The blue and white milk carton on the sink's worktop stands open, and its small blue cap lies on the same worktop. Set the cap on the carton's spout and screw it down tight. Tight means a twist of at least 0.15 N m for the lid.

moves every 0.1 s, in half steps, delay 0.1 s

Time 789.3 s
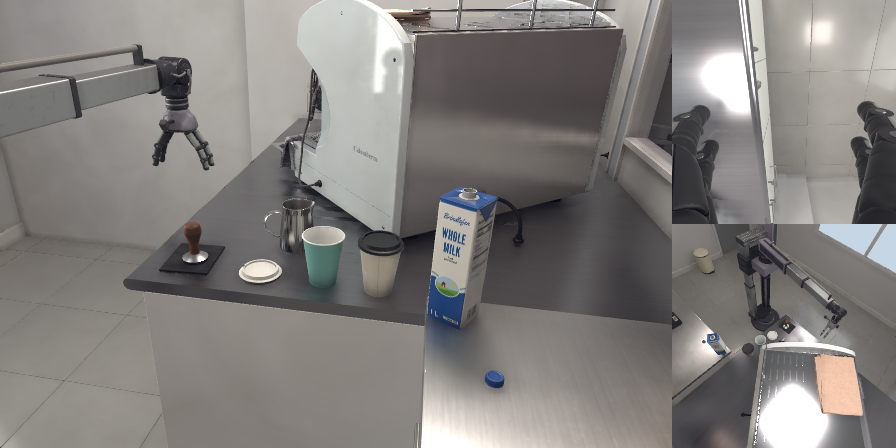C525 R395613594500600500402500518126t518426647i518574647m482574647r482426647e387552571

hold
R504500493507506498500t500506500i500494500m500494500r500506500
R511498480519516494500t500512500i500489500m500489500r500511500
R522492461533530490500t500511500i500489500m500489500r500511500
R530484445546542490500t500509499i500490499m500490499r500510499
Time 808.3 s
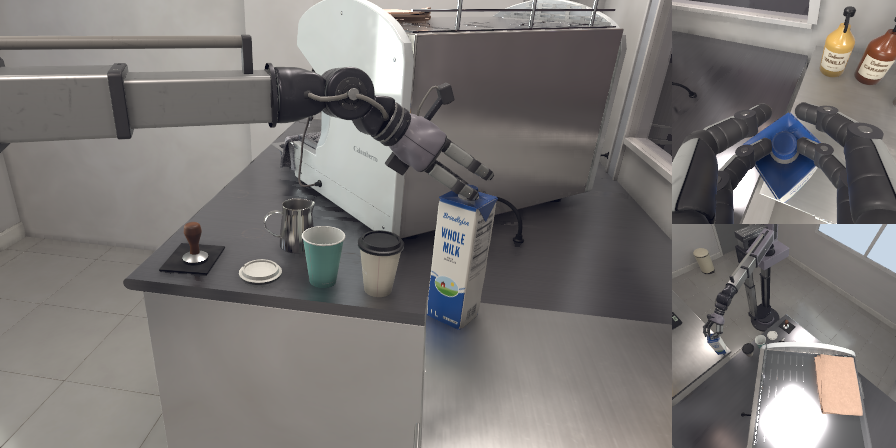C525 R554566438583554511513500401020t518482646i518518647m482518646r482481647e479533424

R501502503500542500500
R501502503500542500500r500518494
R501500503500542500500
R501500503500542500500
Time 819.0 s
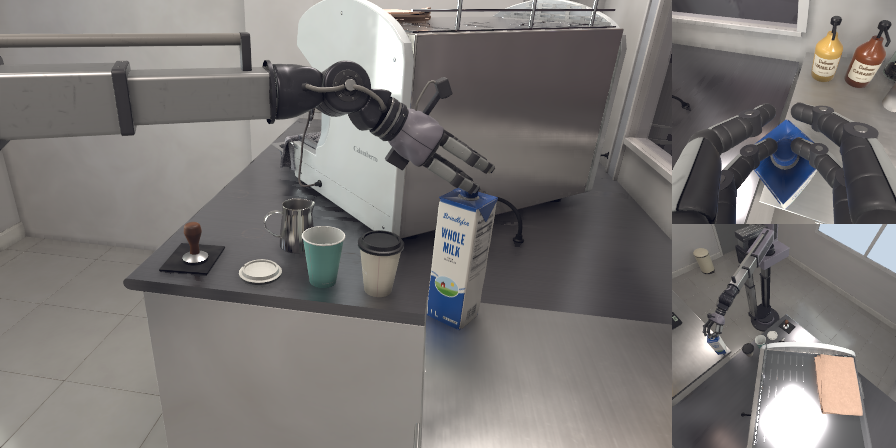C525 R555564438586551508510499400012t518486647i518514646m482514646r482485647e478533425

R504512501502528505500m500507503
R506512502502536505500
R504512501502540505500m500507503
R506512502503542503500
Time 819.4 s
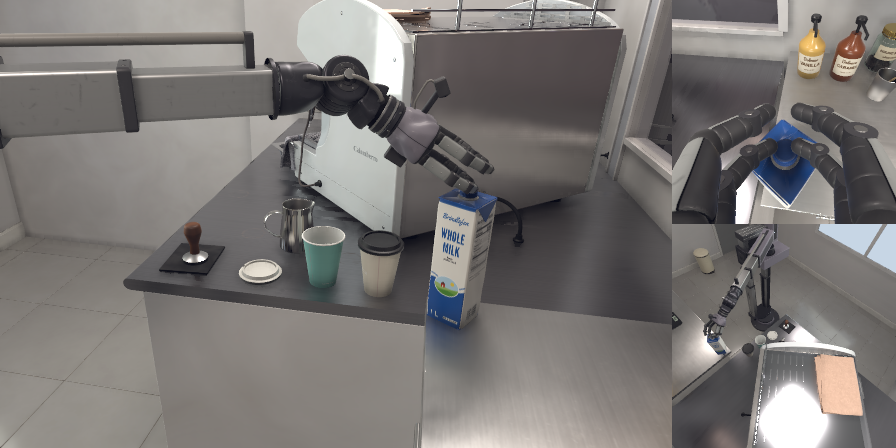C525 R554564437586551494493499400012t518486647i518514646m482514646r482486646e479533433

R504512501505542504500
R506512502506542502500
R503512503506542502500
R505512504504540501500m500508504r500497502
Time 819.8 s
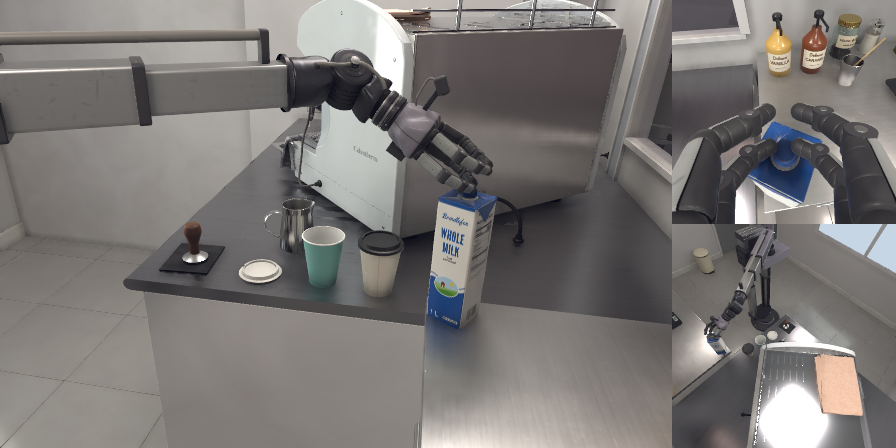C525 R555564437581551471467499406012t518486647i518514646m482514646r482484646e483533446

R505512504506536502500
R505512504506528502500r500501500
R504510501506518502500m500510505r500504499
Rm500511505r500504498
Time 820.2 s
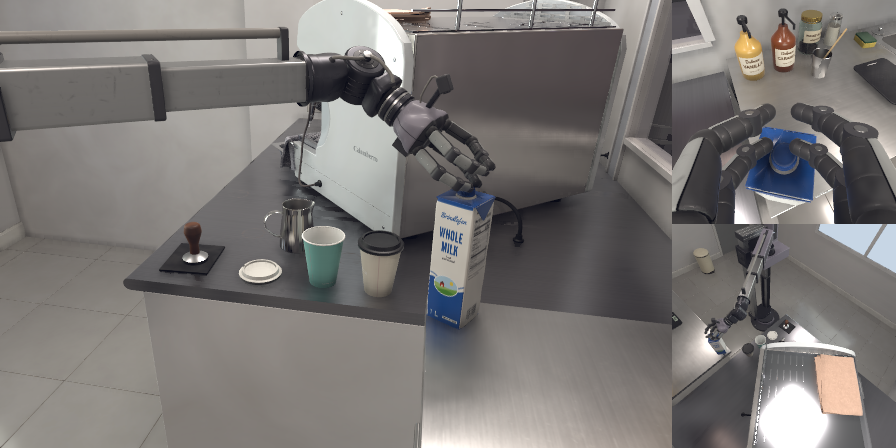C525 R554564437572551453446498416013t518486647i518514646m482512645r482481648e488533455

Rm500512506r500504498
hold
R503512503m500512505r500504499
R503512503m500512505
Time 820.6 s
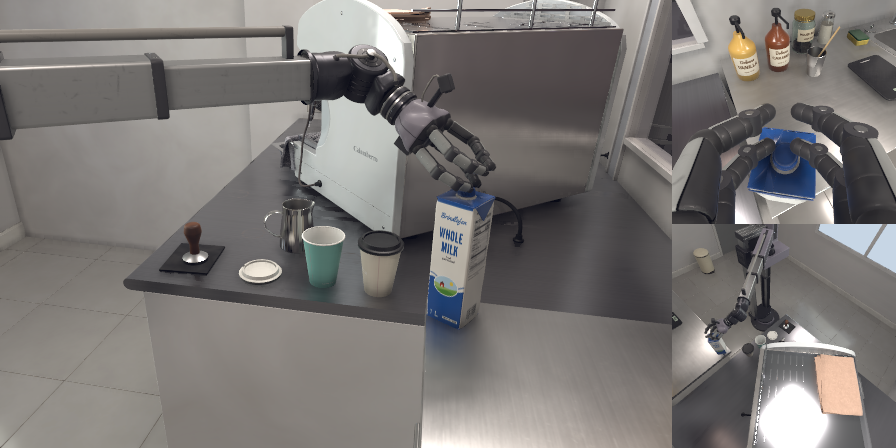C525 R554564436570551451444498417013t518486647i518514646m482513646r482484647e489533456

R501512503504500499500m500513505r500504499
R502508501503494499500
R500506500503490497500
R500504500505492498500r500504499
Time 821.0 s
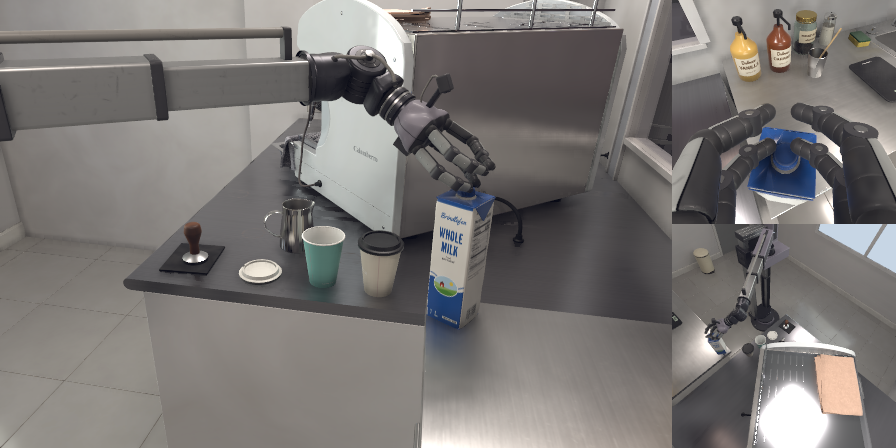C525 R554564437572551452446498416013t518486647i518514646m482514646r482484647e488533456

R498502499503494497500t500496500i500504500m500514503r500499499
R499498502501498496500t500493500i500507500m500517502r500493500
R500496500501496496500m500516501r500492500
R500494500501488496500m500511500
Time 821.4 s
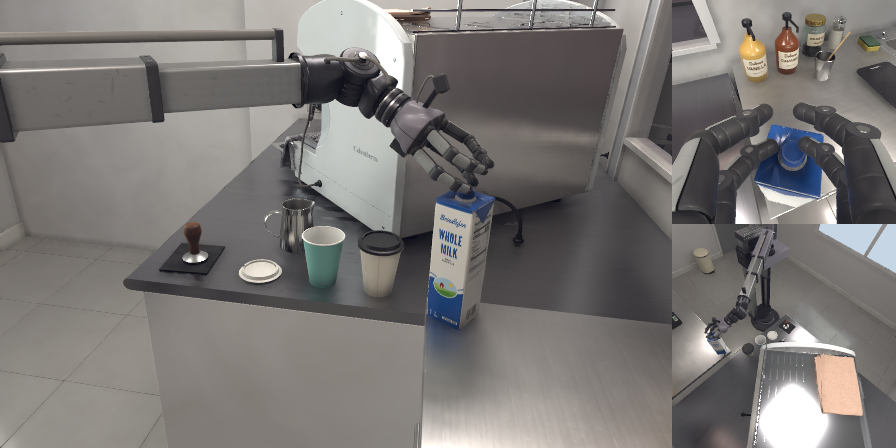C525 R554563437575549456450499413020t518482647i518517646m482524649r482485646e485533453

R497496497501480498500m500505500
R499498497502472501500m500499499
R500502500501468503500m500491498
R499504497501470503500m500489498
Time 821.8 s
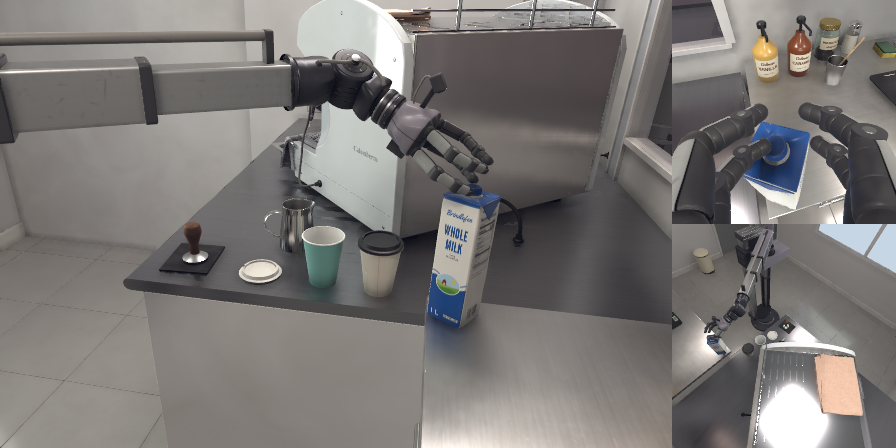C525 R554563437581549466462500408026t518479647i518521647m482533649r482479646e482533448

R499506497501476503500
R501506498501484503500m500495499
R502504501500490500500
R500502500500494500500
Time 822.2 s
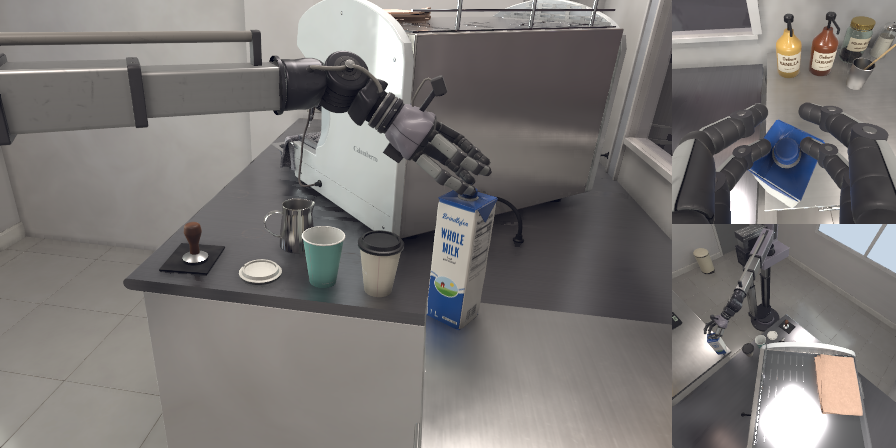C525 R554564437584551481478500402026t518479647i518521647m482523647r482479646e479533440

hold
hold
hold
hold
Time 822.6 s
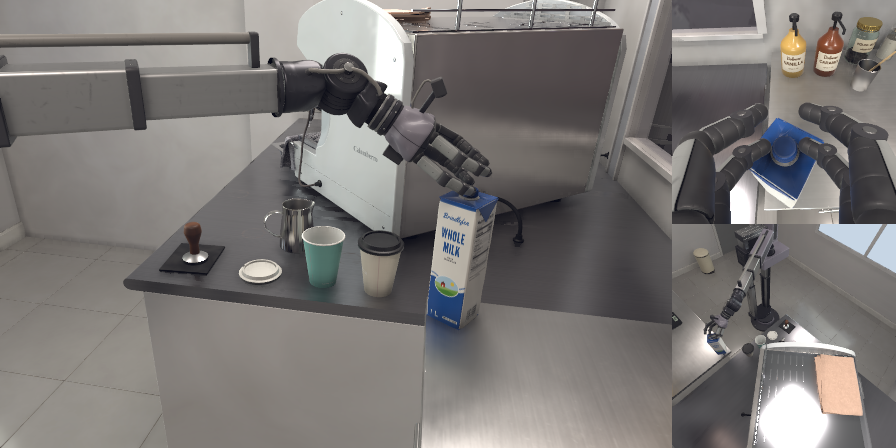C525 R554564437585550484481500402026t518479647i518521647m482522647r482479646e478533438

hold
R503498499
Rt500503500i500497500m500497500r500502501
Rt500505500i500495500m500495500r500504501
